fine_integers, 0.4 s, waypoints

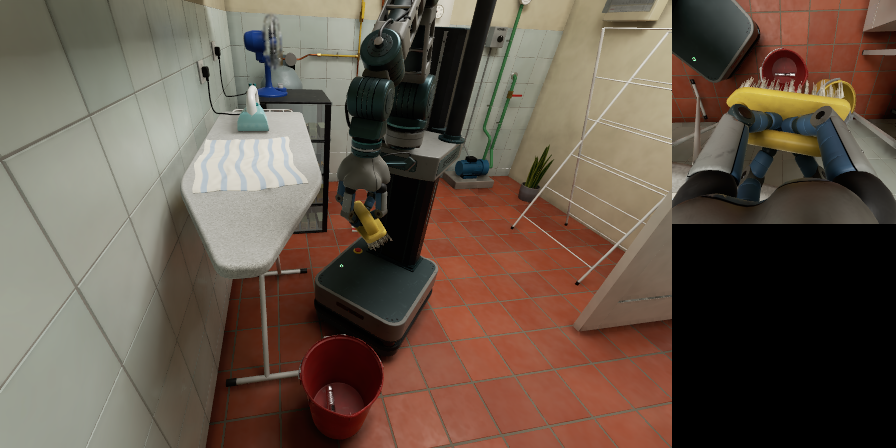R 520 145 863, 0 0 -100, 100 -2 0, 8, tips 0 -16 155, 9 0 151, 0 10 153, -9 0 152. Camera 1037 425 1229, -70 -46 -55, -58 82 4
52001,14452,86269,-22435,-21956,50,759,0,-1611,15489,854,0,15072,0,1048,15300,-933,0,15211

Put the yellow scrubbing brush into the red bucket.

52028,14487,70051,-22431,-21990,-32,0,0,-1080,15226,-471,-300,14143,0,-283,14538,1051,-200,13825
